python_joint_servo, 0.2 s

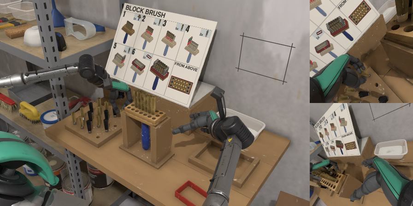R joints 57 47 -44 76 -71 55 -158, 615 -166 146, -19 86 -47, 98 13 -17, 96, tips 15 -12 123, 21 106 124, 4 106 125, -12 107 122, -28 104 102. L joints 69 35 -62 85 48 -65 30, 636 128 73, 0 0 -100, -97 26 0, 15, tips 13 -31 124, 24 -64 126, 6 -59 124, -10 -40 62, -21 -39 56. Torso joints 231. Base. Camera -27 -575 692, 66 54 -53, 63 -78 -1
right.servo_j([1.000, 0.819, -0.763, 1.322, -1.233, 0.955, -2.752])
right.gripper.move(0.096)
right.move_thumb(0.015, -0.012, 0.123)
right.move_index(0.021, 0.106, 0.124)
right.move_middle(0.004, 0.106, 0.125)
right.move_ring(-0.012, 0.107, 0.122)
right.move_little(-0.028, 0.104, 0.102)
left.servo_j([1.204, 0.617, -1.077, 1.483, 0.838, -1.131, 0.524])
left.gripper.move(0.015)
left.move_thumb(0.013, -0.031, 0.124)
left.move_index(0.024, -0.064, 0.126)
left.move_middle(0.006, -0.059, 0.124)
left.move_ring(-0.010, -0.040, 0.062)
left.move_little(-0.021, -0.039, 0.056)
torso.move(0.231)
base.move(0.000, 0.000, 0.000)

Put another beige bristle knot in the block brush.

right.move_ring(-0.013, 0.107, 0.122)
left.gripper.move(0.018)
left.move_thumb(0.015, -0.030, 0.124)
left.move_index(0.023, -0.064, 0.125)
left.move_middle(0.006, -0.062, 0.124)
left.move_ring(-0.010, -0.040, 0.065)
left.move_little(-0.021, -0.039, 0.058)
